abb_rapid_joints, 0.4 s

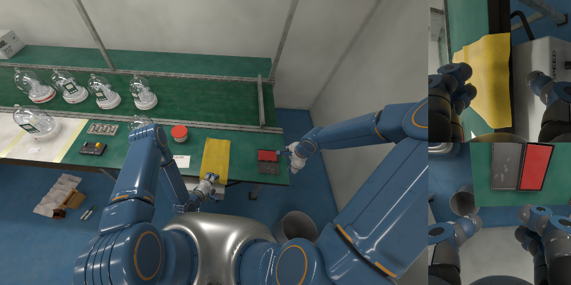R joints 23 38 5 117 -69 19 43, 439 -291 174, 17 0 -98, 98 0 17, 40, tips 0 -32 116, 15 30 118, -15 31 118. L joints 16 91 -5 123 -30 -79 -18, 358 43 15, 70 -46 -55, -62 0 -79, 60, tips 0 42 116, 16 -40 118, -15 -40 117. Torso joints 276. Camera 51 7 848, 56 6 -83, 10 -99 0
T_ROB_R: MoveAbsJ [23.5,38.4,4.6,117.4,-68.6,19.2,42.6], vmax, fine, tool0;
T_ROB_R: g_MoveTo 40.1;
T_ROB_R: Set_thumb [0.0,-32.2,115.6];
T_ROB_R: Set_index [15.3,30.4,117.5];
T_ROB_R: Set_middle [-15.2,30.5,117.8];
T_ROB_L: MoveAbsJ [16.2,91.0,-5.3,122.7,-29.7,-79.4,-18.3], vmax, fine, tool0;
T_ROB_L: g_MoveTo 59.8;
T_ROB_L: Set_thumb [0.0,42.0,115.6];
T_ROB_L: Set_index [15.5,-40.2,117.6];
T_ROB_L: Set_middle [-15.1,-40.5,117.4];
Set_torso [275.6];

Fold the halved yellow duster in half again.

T_ROB_R: Set_thumb [0.0,-32.3,115.6];
T_ROB_R: Set_index [15.4,30.2,117.4];
T_ROB_R: Set_middle [-15.3,30.6,117.7];
T_ROB_L: MoveAbsJ [16.7,93.2,-5.9,120.4,-31.2,-82.1,-19.3], vmax, fine, tool0;
T_ROB_L: g_MoveTo 60.1;
T_ROB_L: Set_thumb [0.0,41.6,115.8];
T_ROB_L: Set_index [15.5,-39.5,117.2];
